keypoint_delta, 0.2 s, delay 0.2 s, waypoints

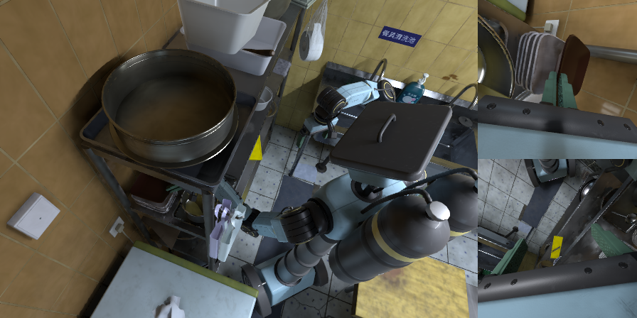R 345 828 649, 0 100 0, -91 0 -42, 110. L -217 1078 540, -78 62 -5, -62 -76 19, 6. Camera 1222, 6 83 55, 100 -7 0

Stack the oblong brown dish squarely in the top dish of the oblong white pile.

R500500500 L501503499502503502495494503
